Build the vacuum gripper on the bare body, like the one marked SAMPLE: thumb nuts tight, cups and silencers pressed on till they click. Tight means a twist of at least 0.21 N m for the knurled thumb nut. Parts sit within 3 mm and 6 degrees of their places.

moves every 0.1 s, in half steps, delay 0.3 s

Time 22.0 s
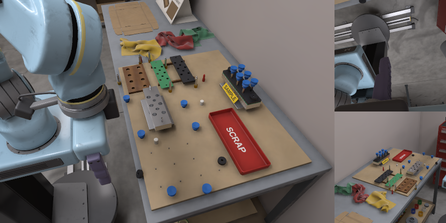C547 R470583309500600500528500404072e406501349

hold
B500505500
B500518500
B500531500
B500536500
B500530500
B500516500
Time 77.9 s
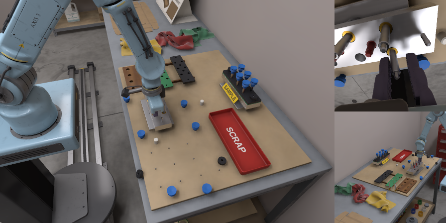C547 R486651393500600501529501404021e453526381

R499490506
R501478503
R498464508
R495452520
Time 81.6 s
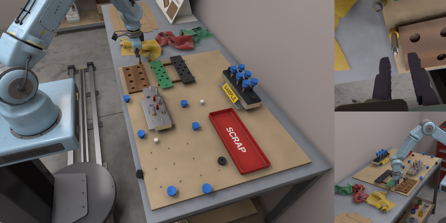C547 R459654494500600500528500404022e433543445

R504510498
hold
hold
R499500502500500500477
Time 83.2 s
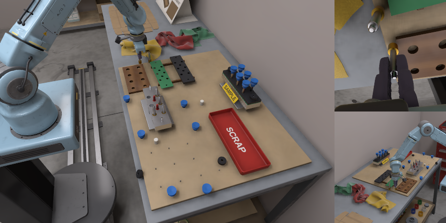C547 R462656492500600500528500404008e436545445

R520470407
R519470402
R521470403
R524470400
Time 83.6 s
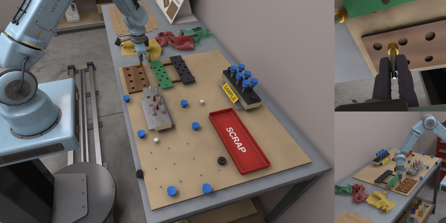C547 R466650474500600500528500404008e438536434

R526466401
R523464407
R523464402
R523468402
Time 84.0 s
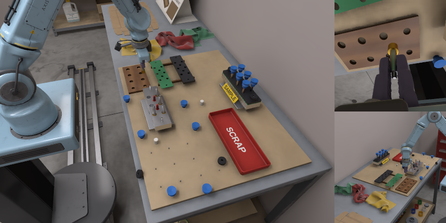C547 R470644456500600500528500404008e439526420

R524470400
R524476400
R521496406
R519518413
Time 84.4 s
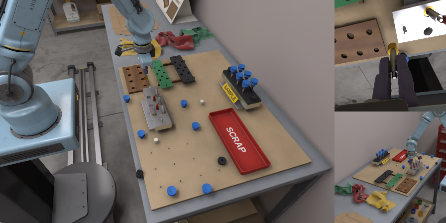C547 R476636432500600500528500404008e439519404

R516530430
R514532450
R508532467
R505530480
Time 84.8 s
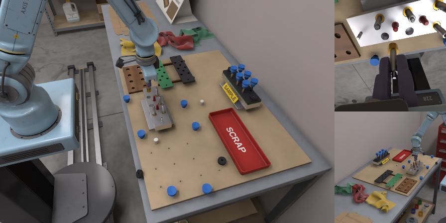C547 R480635414499600500529500404008e440517392

R501526491
R499522497
R498512499
R500504500
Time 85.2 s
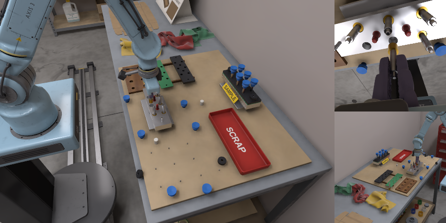C547 R482643406499600500528500404008e445520389

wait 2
R502502501
R502504501
R502508501
R502510501
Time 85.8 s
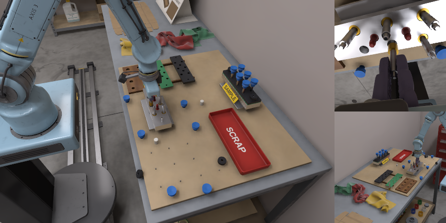C547 R482645406500600500528500404008e447522390

R501512503
R499512502
R500512500
R500512500
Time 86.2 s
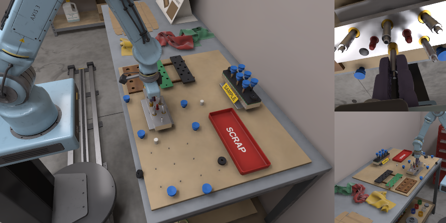C547 R482647406500600500528500404008e449523391

R500510500
R500508500
hold
hold
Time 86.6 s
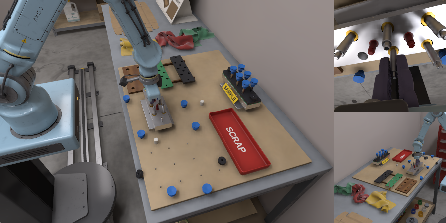C547 R482650406500600500528500404008e451525391

R500502500501500498514
R500502500501500498511
R500500500500500500500
hold
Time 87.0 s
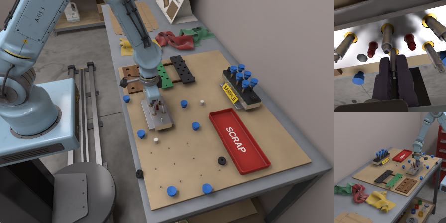C547 R482651406500600500528500404008e451525392

hold
R498500503
R499496506
R500484504
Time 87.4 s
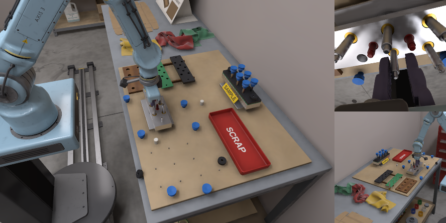C547 R482651406500600500528500404020e451525392

R500470504
R496458514
R494454529
R490470559e475486522
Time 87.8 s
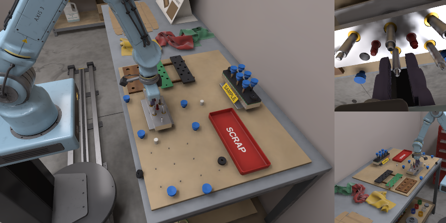C547 R482649407500600500528500404020e450524392

R486490587500500500506e488502544
R484502602
R483506604
R484510602
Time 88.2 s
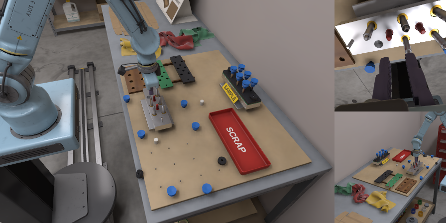C547 R481641414500600500528500404020e444520394

R485512600
R487512604
R487514604
R485514603
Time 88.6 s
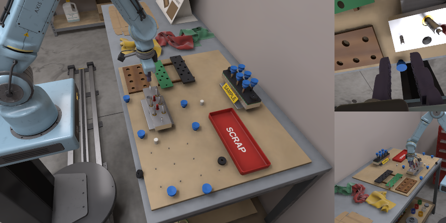C547 R477642436500600500528500404026e442523407

R481514603
R478512603
R480510600
R482510601
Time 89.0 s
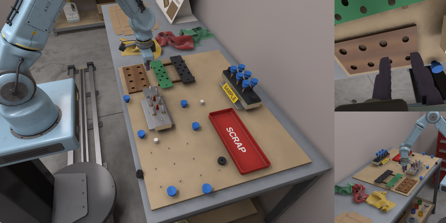C547 R475644456500600500528500404026e441529422

R487510597
R489508582
R490506568
R491508550
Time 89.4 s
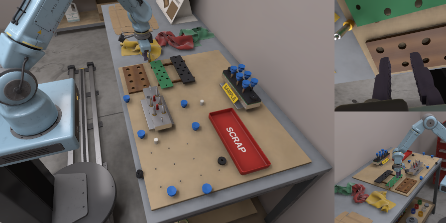C547 R470647481500600500528500404026e438536435

R494508534
R497506517
hold
hold
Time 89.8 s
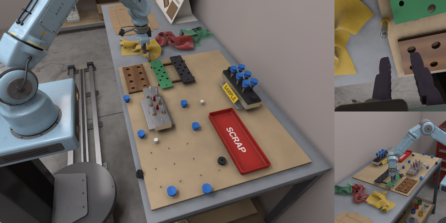C547 R467649496500600500528500404026e435543444

R509512501500500500497
R517522503
R524530503
R524528503
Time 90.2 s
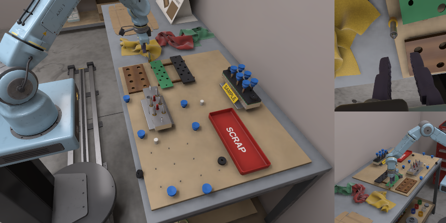C547 R467650498500600500528500404026e435545445

R521528503
R517524503
R510518499
R507512497
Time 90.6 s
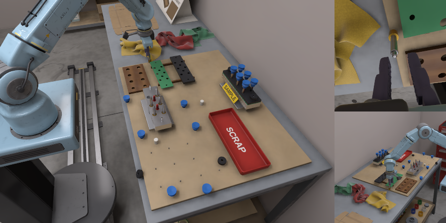C547 R471655499500600500528500404023e439550447

R502506497
hold
hold
R500500500500500500477
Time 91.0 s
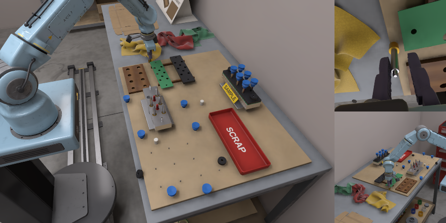C547 R474659499500600500528500404023e441554448

hold
hold
hold
hold
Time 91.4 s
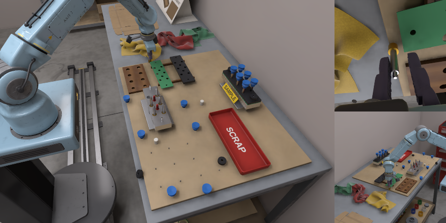C547 R474659499500600500528500404022e441554448

hold
R500498500
R500484500
R501470494
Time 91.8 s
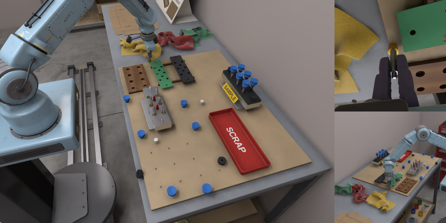C547 R474660499500600500528500404008e441554448

R501466470
R502468445
R504472423
R506476408
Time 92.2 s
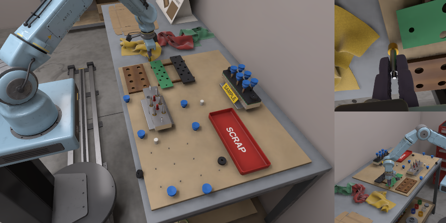C547 R474657499500600500528500404008e440552446

R506476399
R506474396
R504472400e506452431
R504472400
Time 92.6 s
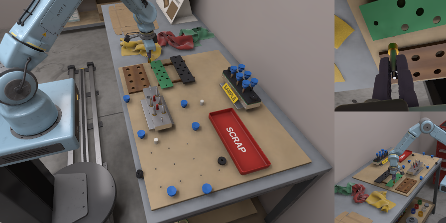C547 R475650483500600500528500404008e441541437

R504472400
R504474400
R505476401
R506478399
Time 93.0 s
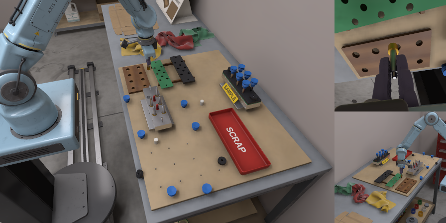C547 R476644461500600500528500404008e442530422

R507480402
R508484405
R506498420
R503516437
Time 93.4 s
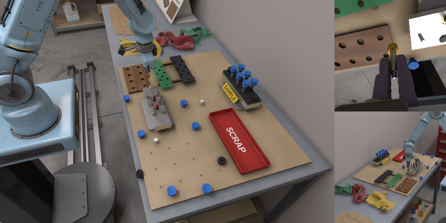C547 R477639439500600500528500404008e441522408

R503528460
R503530476
R500528488
R499522495
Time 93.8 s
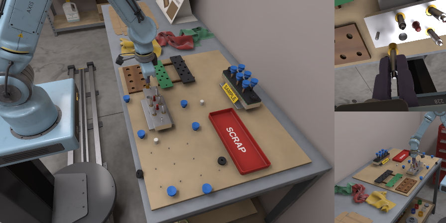C547 R478639421500600500529500404008e441519398

R498514499
hold
hold
hold
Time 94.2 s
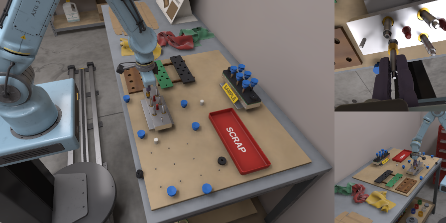C547 R478645418500600500528500404008e445522398

R502500501
R504504500
R503508499
R501510498
R500510500
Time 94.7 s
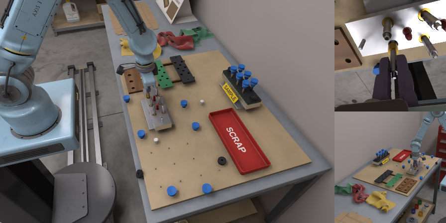C547 R478645418500600500528500404008e445522398

R500510500
R500512500
R500512500
R500512500
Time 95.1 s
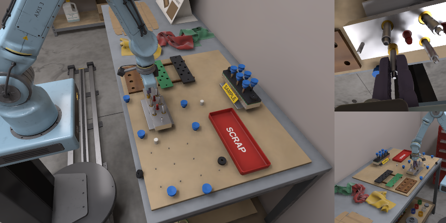C547 R479647418500600500528500404008e447524399

R501508498
hold
hold
R500500500500500500514
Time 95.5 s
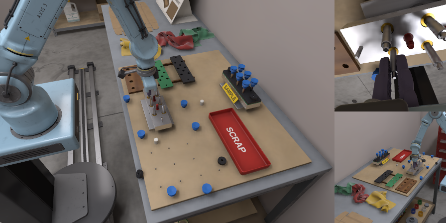C547 R479650418500600500528500404008e449525400

R500500500500500500512
hold
hold
hold
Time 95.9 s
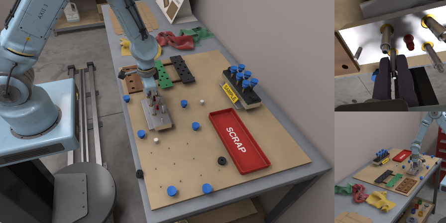C547 R479651418500600500528500404010e449526399

R498500503
R499496506
R499484506
R498472503500498500500
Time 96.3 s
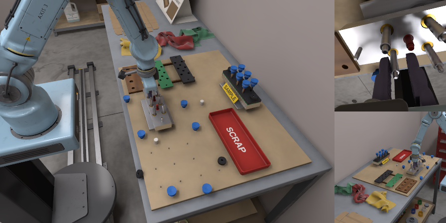C547 R479651418500600500528500404020e449526399

R499460509500492500500
R501456517500482500500
R505470535500468500500
R504490551500454500540
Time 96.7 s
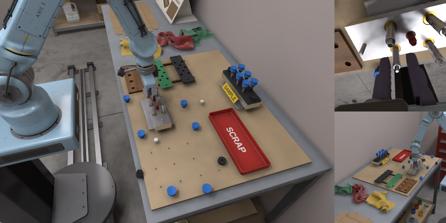C547 R478647419500600500529500404020e447523399

R504512560500444500540
R502524559500442500540
R503528562500440500540
R504530568500438500500
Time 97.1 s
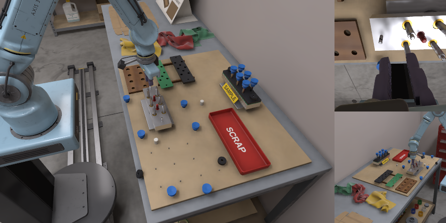C547 R479641426500600500550500414022e444521399

R506532564500442500500
R505532561500442500500
R504530563501440498500
R504526560501442498500
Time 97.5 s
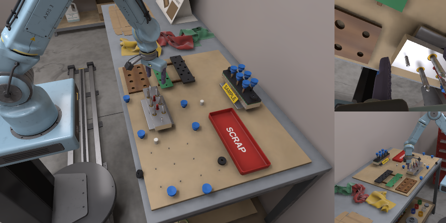C547 R480647440500600500583500444071e450528405

R502526559500444500500
R503528558500446500500
R503526550500454500500
R501520542500462500500
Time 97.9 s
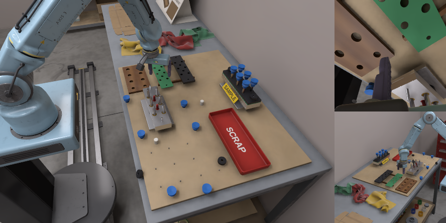C547 R481653453500600500599500486072e455537412

R500516531501474498500
R501514517503484499500
R502508508502492501500
R502502501500498500500
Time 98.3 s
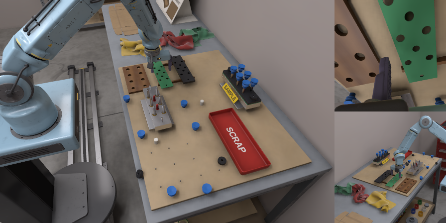C547 R481659464500600499598500522072e459545418

hold
hold
R500514500500500500500
R497526501500498500500
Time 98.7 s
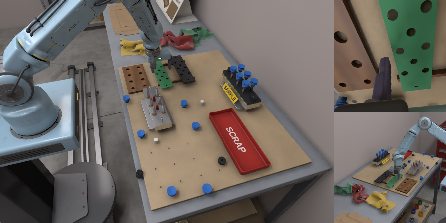C547 R481661467500600500596500530072e460547419

R499526502
R503518502
R503510502
R502504501
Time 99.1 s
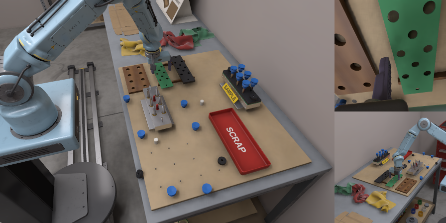C547 R481663467500600500595500530072e461549420

hold
R500500500500500500479
hold
hold
